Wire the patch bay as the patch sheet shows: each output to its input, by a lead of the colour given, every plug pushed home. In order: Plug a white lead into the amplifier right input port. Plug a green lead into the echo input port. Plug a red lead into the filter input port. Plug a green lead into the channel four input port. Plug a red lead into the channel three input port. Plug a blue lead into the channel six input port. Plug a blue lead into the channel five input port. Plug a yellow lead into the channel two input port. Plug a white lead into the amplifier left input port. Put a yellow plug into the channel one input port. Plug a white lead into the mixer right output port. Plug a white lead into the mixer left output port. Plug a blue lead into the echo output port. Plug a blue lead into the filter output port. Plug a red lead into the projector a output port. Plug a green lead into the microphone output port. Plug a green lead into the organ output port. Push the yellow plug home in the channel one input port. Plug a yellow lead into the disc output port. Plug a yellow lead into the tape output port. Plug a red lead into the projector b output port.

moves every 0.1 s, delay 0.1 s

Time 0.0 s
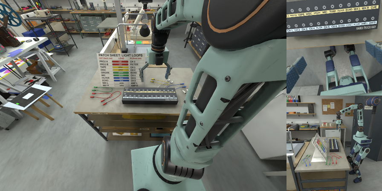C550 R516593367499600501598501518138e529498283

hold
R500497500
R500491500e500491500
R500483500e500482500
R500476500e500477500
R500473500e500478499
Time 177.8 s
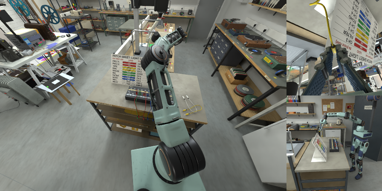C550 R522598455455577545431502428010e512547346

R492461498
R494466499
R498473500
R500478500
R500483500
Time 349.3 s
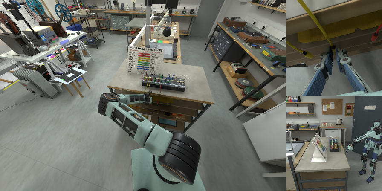C550 R512705412511582556598500481010e456594319

R497446492506500499500e483472478
R499443495503501499500e489459484
R501440497e497448490
R501438499e504441493
R503437502500500500500e510438495
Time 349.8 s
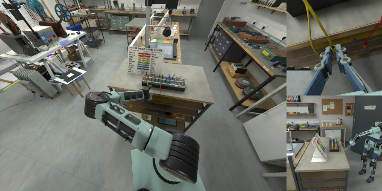C550 R512675409512577562598500481010e452572310

R505438506e516438496
R507440510e522441497
R510440515e527443498
R512446521e529454502
R513451527e526468507
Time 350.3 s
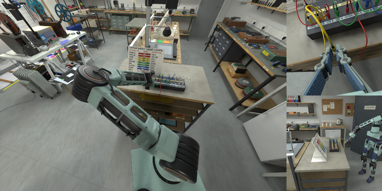C550 R515642415512577562598500481010e464542309

R515460534e521485514
R517467541e517499522
R519477549e517512531
R519485554e519520537
R519491554
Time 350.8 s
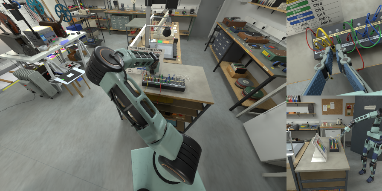C550 R524625436513578562598499480010e474543323

R519495552
R515505545
R511514537
R507524526
R505532517
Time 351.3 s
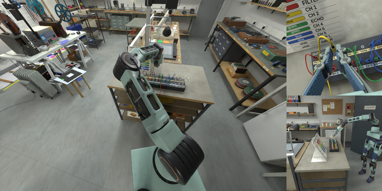C550 R533627460513578562598499480010e486557340

R502537509
R500539503
R499539500
R500536499
R500534499
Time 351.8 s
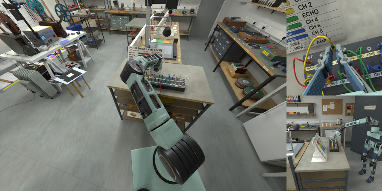C550 R534646464513577562598500481010e488566345

R499529499
R499517499
R500506499
hold
hold
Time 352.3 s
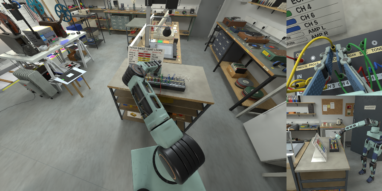C550 R533656463512577563598500481010e489570346

hold
hold
R500502500502500500500
R500505499504500500500
R500507498
R500506499
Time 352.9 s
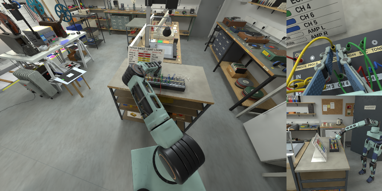C550 R534658463512575565598500481010e489569345

R500505500
hold
hold
hold
R500506500
R500511500
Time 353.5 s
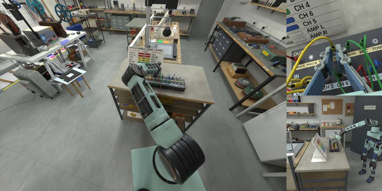C550 R534659463513575565598500481010e489570346

R500515500e499511502
R500516499499500500500
R500515499
R500512499
hold
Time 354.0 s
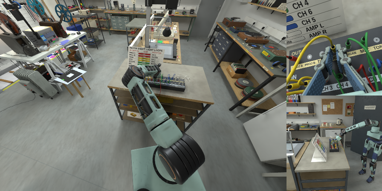C549 R534662463513573567598500481010e488573346

hold
R500506499
R501501499
R501500499
R501500499499500500514
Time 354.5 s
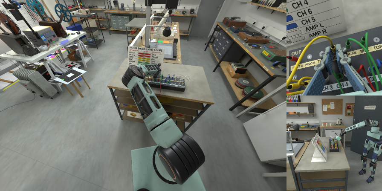C550 R534661463513575565598500481010e488572346

R501500499500500500511
hold
hold
R499498500
R498490494
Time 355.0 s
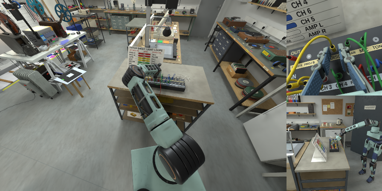C550 R534661462513575565598500481021e488572346

R497481486
R495473477
R494469472
R492465467e481466475
R492463463
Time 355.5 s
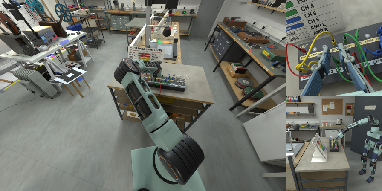C550 R531647450512574566598501481021e481556336

R492461462
R492461462
R492462462e489464463
R492464463e491468463
R495478477
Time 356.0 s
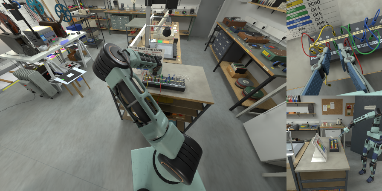C550 R527626430512574566598501481021e475535317

R499493492
R501501501
hold
hold
hold
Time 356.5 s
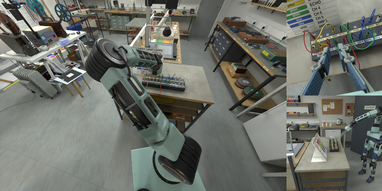C550 R526624428513575565598500481021e474534315

R486511481497500500515
R472523462495500500500
R466529456495500500500
R469534459495500501500e482504478
R474539466495500501500e481512486
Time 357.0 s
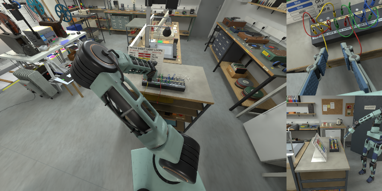C550 R514636411512579560598500481036e467533305

R476543473495500500500e480520493
R478548480e478529499
R481552486497500499500e477538503
R483556493e477546506
R483560497498499499500e479553508
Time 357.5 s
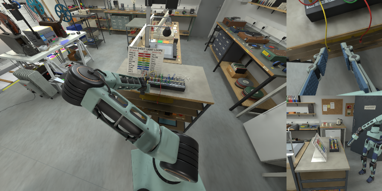C550 R503662401513582556598498481036e455551304

R487559501e484554509
R488557503499500500500e488552508
R490553505499500500500e493547508
R492550506e497544509
R497543511e502538512
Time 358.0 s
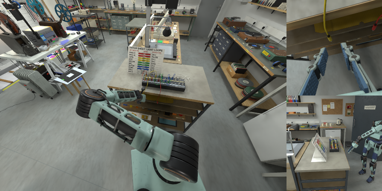C550 R497693403514583554598496481036e450578309

R500534514500500500500e505530514
R501520511e505518510
Re501507503
hold
R500499500
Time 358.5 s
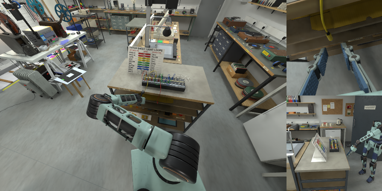C550 R497702407514583554598496481036e452586313

R500500501499500500487
R500499507498500500500
R500496513496500501500
R502496514496500501500
R502497513
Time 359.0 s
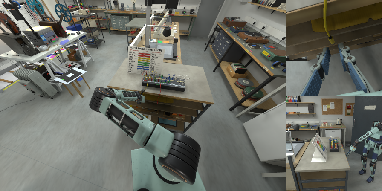C550 R497701411513586550598496481023e457579321

R502498510499500500500e510495512
R501499509
R501499506
R501500502
hold
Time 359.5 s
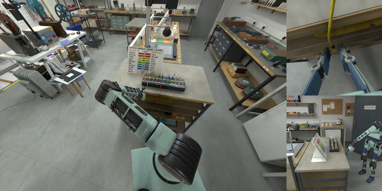C550 R498701415513586549598496481023e461577325

hold
hold
R500500500500500500476
hold
hold
hold
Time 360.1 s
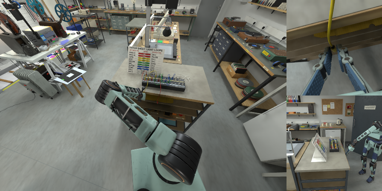C550 R498701415513586549598496481011e461577325

hold
hold
hold
hold
R500483495507500500500e475514470
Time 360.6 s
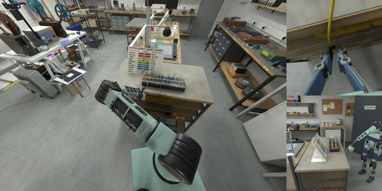C550 R498701415513586549598496481010e461577325

R499463491513499501500e460520447
R496447492513499500500e468502451
R498442495509500500500e484476468
R501440498e498454483
R502439500e510441494
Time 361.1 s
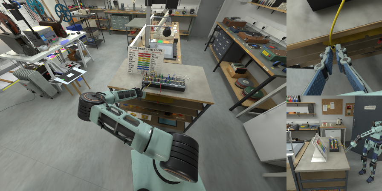C550 R497674412512577563598500482010e449572306

R504439504e519435499
R508440508e526435501
R511442512e532439503
R513445517e535447504
R515449523e529463506
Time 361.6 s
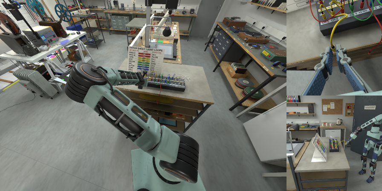C550 R502643417512577563598500482010e463539306

R518456529e516486509
R519464535e506505516
R520472540e507513524
R522481547
R524488551
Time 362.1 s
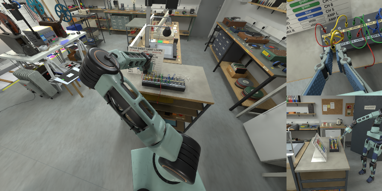C550 R512625436513577562598499481010e470541317

R524494552
R522498550
R518506543
R514514535
R508524524
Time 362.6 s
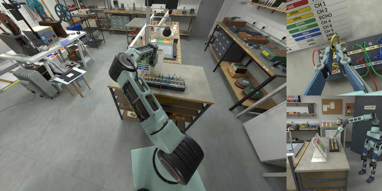C550 R524626461513578562598499481010e483555337

R504531516
R502537508
R501539503
R500538500
R500536500
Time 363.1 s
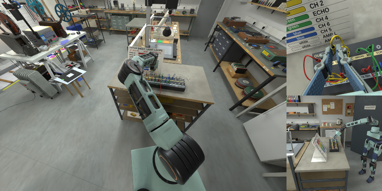C550 R525645465512577563598499481010e486565343

R500533499
R499529498
R499517498
hold
hold
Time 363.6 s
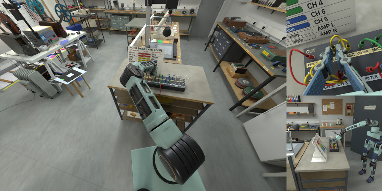C550 R525657465512577563598499481010e486570344

hold
hold
R500502500
R500505500501500500500
R500507500
R500507500
